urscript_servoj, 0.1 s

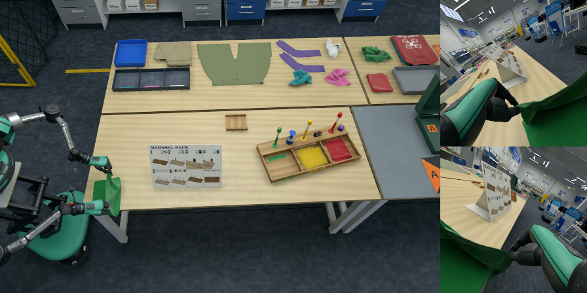R joints 73 55 -79 102 35 -42 66, 615 -157 127, 27 23 -93, 95 7 30, 0, tips 13 41 126, 17 52 126, 6 45 63, -10 43 56, -22 42 51. L joints 75 39 -83 104 21 -62 86, 599 55 123, 31 -19 -93, -95 -7 -30, 0, tips 15 -40 125, 16 -53 126, 7 -45 63, -10 -43 56, -22 -42 51. Torso joints 260. Base. Camera 1206 -808 1725, 3 53 -84, 100 -5 0
servoj([1.2816, 0.9541, -1.3791, 1.7883, 0.6167, -0.7257, 1.1452]) # right
rq_move(255) # right
set_thumb([0.013, 0.041, 0.126]) # right
set_index([0.017, 0.052, 0.126]) # right
set_middle([0.006, 0.045, 0.063]) # right
set_ring([-0.010, 0.043, 0.056]) # right
set_little([-0.022, 0.042, 0.051]) # right
servoj([1.3135, 0.6749, -1.4530, 1.8064, 0.3678, -1.0755, 1.4974]) # left
rq_move(255) # left
set_thumb([0.015, -0.040, 0.125]) # left
set_index([0.016, -0.053, 0.126]) # left
set_middle([0.007, -0.045, 0.063]) # left
set_ring([-0.010, -0.043, 0.056]) # left
set_little([-0.022, -0.042, 0.051]) # left
set_torso([0.260])
set_base([0.000, 0.000, 0.0000])

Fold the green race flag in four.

servoj([1.2527, 1.0070, -1.4097, 1.8642, 0.4882, -0.6940, 1.2481]) # right
set_thumb([0.016, 0.056, 0.121]) # right
set_index([0.019, 0.039, 0.121]) # right
set_middle([0.006, 0.044, 0.063]) # right
set_little([-0.021, 0.042, 0.051]) # right
servoj([1.2866, 0.7002, -1.4842, 1.8852, 0.2653, -1.1092, 1.5810]) # left
set_thumb([0.016, -0.052, 0.121]) # left
set_index([0.018, -0.040, 0.121]) # left
set_little([-0.021, -0.042, 0.051]) # left
set_base([0.000, 0.000, 0.0001])
